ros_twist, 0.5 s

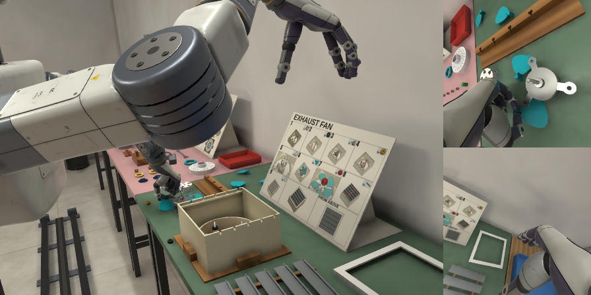R 622 -123 1260, 0 0 -100, 100 0 0, 96, tips 15 -12 123, 21 106 124, 4 106 125, -13 107 122, -28 104 102. L 326 430 822, -35 -7 -93, -75 -57 32, 0, tips 16 -35 106, 19 -55 108, 7 -45 63, -10 -42 56, -22 -42 51. Base. Camera 353 -762 1346, 14 95 -29, 98 -17 -8

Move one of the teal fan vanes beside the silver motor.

right_twist: {linear: {x: 0.000, y: 0.000, z: 0.000}, angular: {x: 0.00, y: 0.00, z: 0.00}}
right_gripper: {position: 0.096}
right_thumb: {thumb_x: 0.000, thumb_y: 0.000, thumb_z: 0.000}
right_index: {index_x: 0.000, index_y: 0.000, index_z: 0.000}
right_middle: {middle_x: 0.000, middle_y: 0.000, middle_z: 0.000}
right_ring: {ring_x: 0.000, ring_y: 0.000, ring_z: 0.000}
right_little: {little_x: 0.000, little_y: 0.000, little_z: 0.000}
left_twist: {linear: {x: 0.003, y: -0.004, z: -0.009}, angular: {x: -0.12, y: -0.18, z: 0.17}}
left_gripper: {position: 0.000}
left_thumb: {thumb_x: 0.000, thumb_y: 0.000, thumb_z: 0.000}
left_index: {index_x: 0.000, index_y: 0.000, index_z: 0.000}
left_middle: {middle_x: 0.000, middle_y: 0.000, middle_z: 0.000}
left_ring: {ring_x: 0.000, ring_y: 0.000, ring_z: 0.000}
left_little: {little_x: 0.000, little_y: 0.000, little_z: 0.000}
cmd_vel: {linear: {x: 0.000, y: 0.000}, angular: {z: 0.000}}
